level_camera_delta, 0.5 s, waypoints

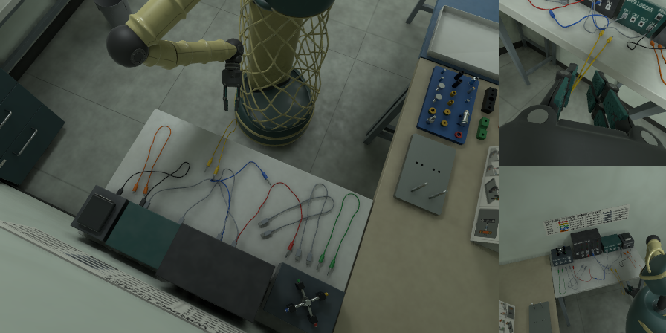R -54 1142 658, -3 45 -89, -100 0 4, 29. Base. Camera 1175, 2 95 32, 100 -2 0

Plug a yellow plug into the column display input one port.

R493468482500500500500 B500500500
